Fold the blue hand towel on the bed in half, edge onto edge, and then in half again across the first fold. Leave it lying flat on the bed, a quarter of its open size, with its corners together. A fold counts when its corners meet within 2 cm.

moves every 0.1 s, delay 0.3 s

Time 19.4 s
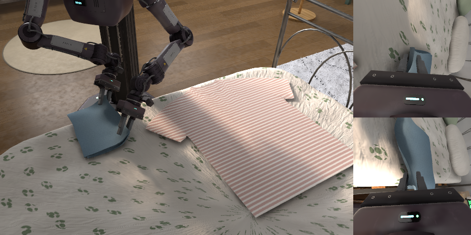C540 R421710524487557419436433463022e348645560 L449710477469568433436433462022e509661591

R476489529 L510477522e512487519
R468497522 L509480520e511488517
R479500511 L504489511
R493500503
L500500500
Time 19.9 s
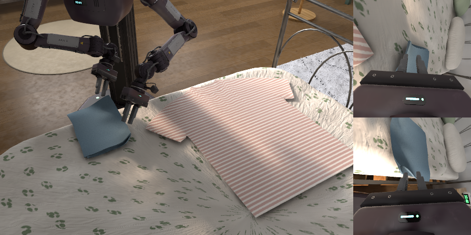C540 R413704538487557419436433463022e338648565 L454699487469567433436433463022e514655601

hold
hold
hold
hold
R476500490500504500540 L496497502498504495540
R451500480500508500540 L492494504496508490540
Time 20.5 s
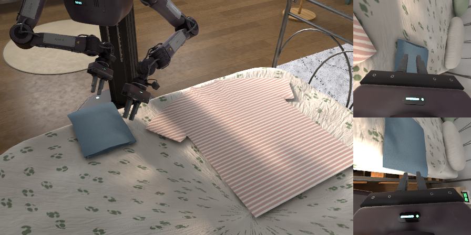C540 R411705539487557419436433463022e337647565 L454699487469567433436433462022e514654601

R436499476500510500540 L488492504495511486540
R432499477500510500540 L486492505495512485540
R428498481500511500540 L485493506495513484540
R426496485500511500540 L483493507494514482540
R425491490500511500540 L480493507493515481539
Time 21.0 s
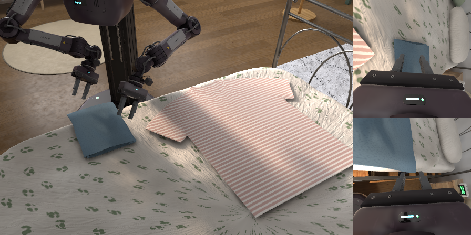C540 R386705529476557421431433472052e319638567 L450696489472569433419445478056e518652598

R427487493499511500540 L478493508493516480500
R433485497500510500540 L476494510493516479500
R444485500500508500540 L474494511492517479500e500497471
R466490502500505500536 L473495511492517479500e498498468
L474497511493516479500e493501465
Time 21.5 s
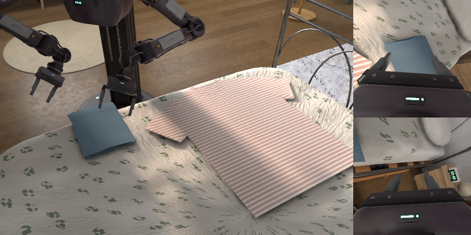C540 R343699523460557428427433488082e297619578 L437693494479570432402482512109e521649586

L476498510494515481500
L477499510495514484500
L478499511495512485500
L481499510495511486500
L484499509496509488500
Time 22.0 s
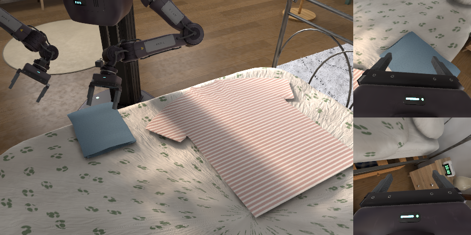C540 R337697524458557430426433490110e293614581 L425691498483568429409516538109e518648566

L484499509497508490500e476492460
L485499508497508491500e475482456
L485499508497508491500e472476455
L483500509496509489500e463471453
L480500511496510487500e458468456
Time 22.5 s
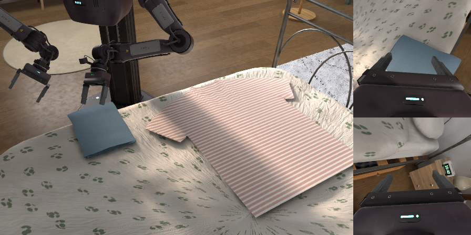C540 R337697524458557430426433490110e293614581 L415691502485566426424540551109e505642542

L479499511495511485500e460472468
L477498513495513483500e464482479
L473499516494515481500e467492488
L470505517491511482500e455495489
L470512518487506485500e439498492
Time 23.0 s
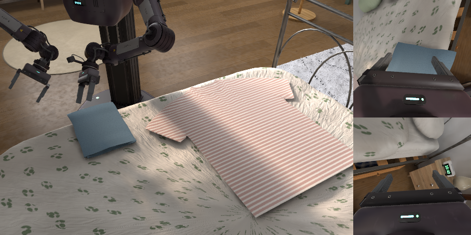C540 R337697524458557430426433490110e293614581 L404691507486563423447561559109e483626521

L472522518485503488500e435510503
L473531519485501490500e442525514
L475534519486500491500e453534523
L479531518487500493500e465534526
L487521512492500496500
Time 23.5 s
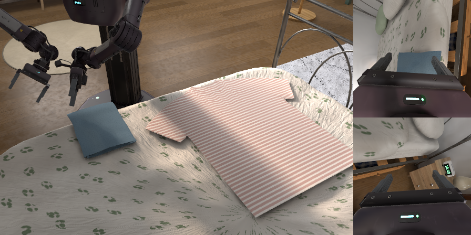C540 R337697524458557430426433490110e293614581 L388701516493545411474585545109e451628520

L495508505498500498500
hold
hold
hold
hold
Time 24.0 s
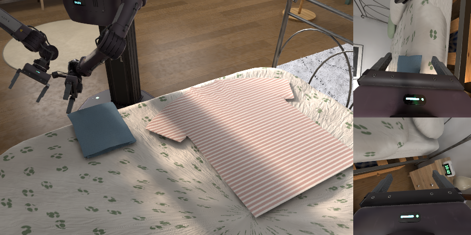C540 R337697524458557430426433490110e293614581 L382710521496533406481592534109e441638528

hold
R501498501
hold
hold
L510488502505501503500e519492489
L519477504512502507500
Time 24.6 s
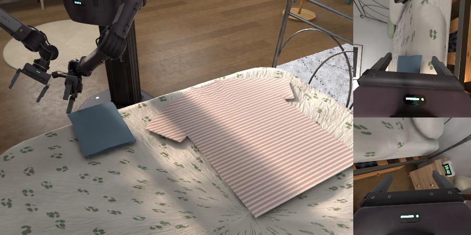C540 R337697524458557430426433490110e293614582 L382710521496534406481592534109e441638528

L523473502516502510500
L524476499519502511500
L522486493521501511500
L518496488521501512500
L512500486516501510500
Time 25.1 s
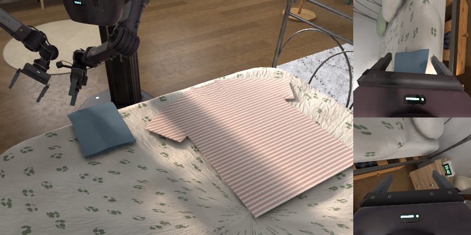C540 R337697524458557430426433490110e293614582 L391700522488554417471578555109e462630520

L507501486510500506500
L504502486508500504500
L503502487507500504500
L504501486507500505500
L504501486507500505500e512530546
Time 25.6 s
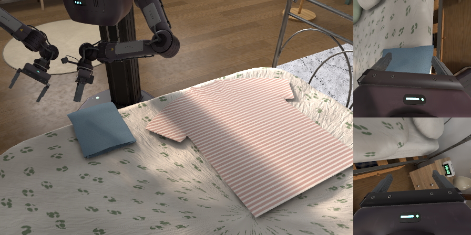C540 R337697524458557430426433490110e293614582 L397699514477574437461553575109e496642535

L506502485507500504500e503528542
L506502482508500505500e492528540
L507504481509499505500e484526534
L508504480510499505500e479521521
L508504480510500505500e474517512
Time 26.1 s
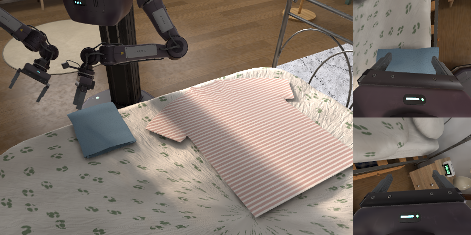C540 R337697524458557430426433490110e293614582 L399701506470579447458539582109e501659560

L510511472512500506500
L513518464515500508500
L514520464515500508500
L512518469513500507500
L507514480507500504500
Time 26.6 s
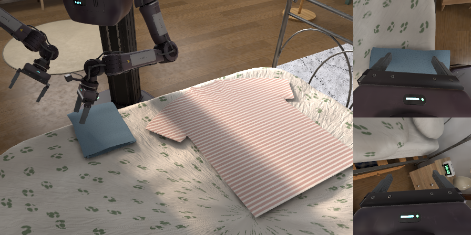C540 R337697524458557430426433490110e293614582 L404707491461585466454514588109e488667564

L503510493e494500496
L501507500
L501505501
hold
L501501499
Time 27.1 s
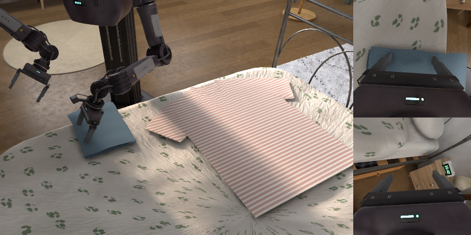C540 R337697524458557430426433490110e293614582 L407715482455586477454500589110e484666558

L502500497
L503500496
L504500495
L504500496
L503500497
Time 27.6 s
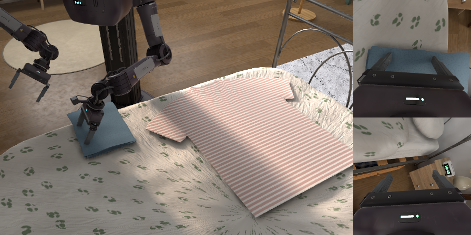C540 R337697524458557430426433490110e293614582 L408715481455586477454500589110e484666558

hold
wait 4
L501499500
L501499499
L502499497
L502500497
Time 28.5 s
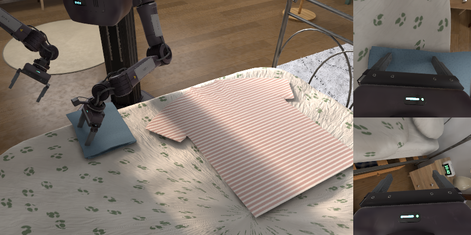C540 R337697524458557430426433490110e293614582 L408715480455586476454500589109e484665557

L502500497500500500500
L502499497
L502499497
hold
hold
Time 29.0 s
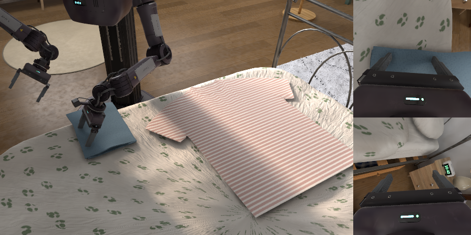C540 R337697524458557430426433490110e293614582 L409715478455586477454500589109e484665556

hold
L498486505498500499500
L494474513496500497500
L487473530491499494500e504507518
L482477544486499492500e511509529
L482483544485499492500e518503525
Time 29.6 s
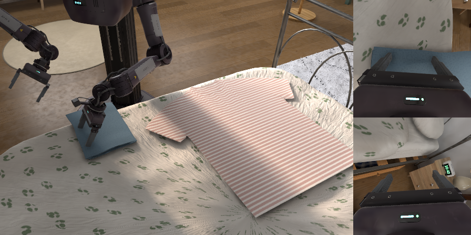C540 R337697524458557430426433490110e293614582 L408709480457587474454504589109e485665556

L485490536486500493500e524494510
L487493532488500494500e528485492
L488493529489500494500e525478476
L492495522490500495500e518475468
L494497518491500496500e509473462
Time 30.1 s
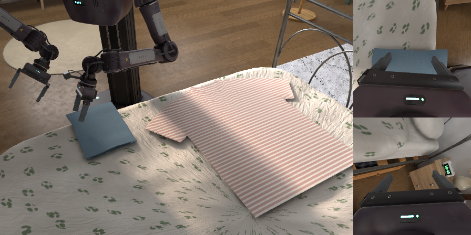C540 R337697524458557430426433490110e293614582 L400701501470582452455532583109e496664564

L495498517492500496500
L496499517492500496500
L497499517492500496500
L497499517491500495500
L493499518488500492500
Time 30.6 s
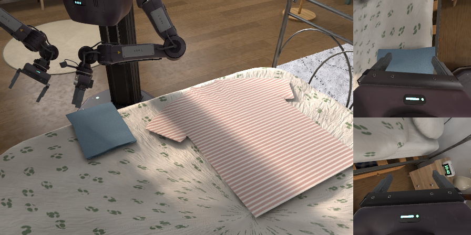C540 R337697524458557430426433490110e293614582 L397699510476576439458549577109e499647541

L491499517484500490500e439478467
L488502516481500489500
L485511511480500488500
L483520507480500488500
L484525504482500489500
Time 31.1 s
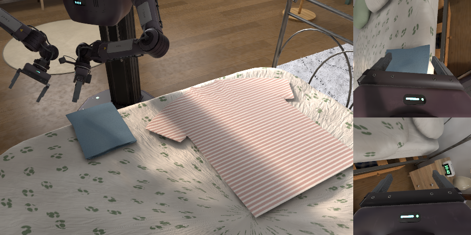C540 R337697524458557430426433490110e293614582 L393699519486561422466571561109e470632521

L487523502486500492500
L493513501493501496500
L499504501
hold
hold
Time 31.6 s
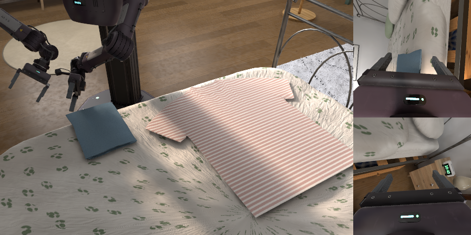C540 R337697524458557430426433490110e293614582 L385710521495534406481592534109e445639527

L500503502501499501460
L500506503501499501460
L500508503500500500460
L500510503500500500500
L500511502
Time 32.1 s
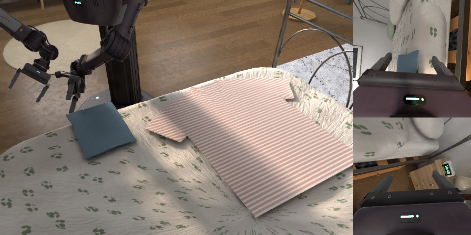C540 R337697524458557430426433490110e293614582 L384711522495534406481592535109e445640528

L501509501500500500460
L501507500500500500460
L501505499500500500460
L502503499500500500460
L502501498500500501460
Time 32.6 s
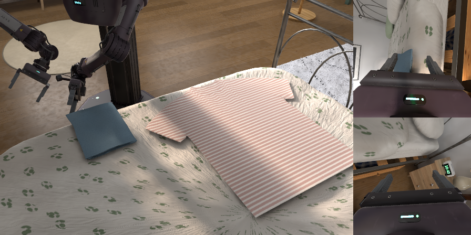C540 R337697524458557430426433490110e293614582 L384716523495534406481592534069e443643530

L502500498500500501460
L502499498500500500472
L503499498
L503499497
L502499497
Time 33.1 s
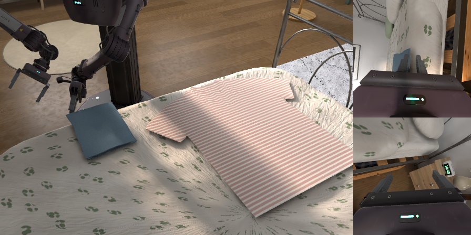C540 R337697524458557430426433490110e293614582 L385718522495534406480592535007e444643530

L502499497
L503499497
L503499497
L503499497
L502499497
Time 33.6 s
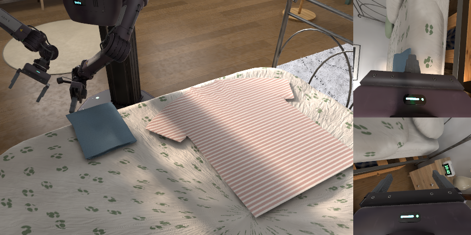C540 R337697524458557430426433490110e293614582 L386718520495534406481592535000e445642529

hold
L501499500
hold
hold
L499499504500500500540
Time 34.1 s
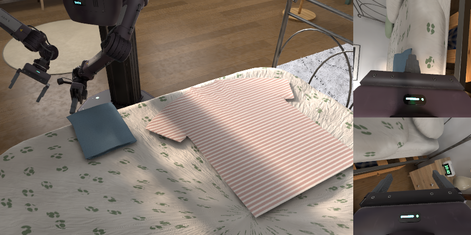C540 R337697524458557430426433490110e293614582 L386717518495534406481592535000e445641529

L497498507500501500540
L497496507499501500540
L499494505499500500540
L501493503500500500540
L502493502500500500540
L501495501500500500540
L501498500500500500537
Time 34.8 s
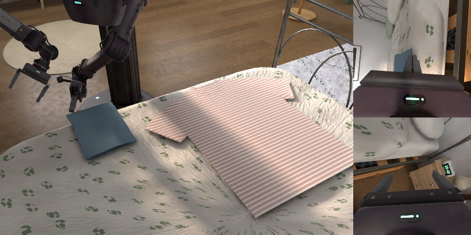C540 R337697524458557430426433490110e293614582 L385715521494534406481592534023e445641529

hold
hold
hold
L494502499500499501460
L488505496500499501460
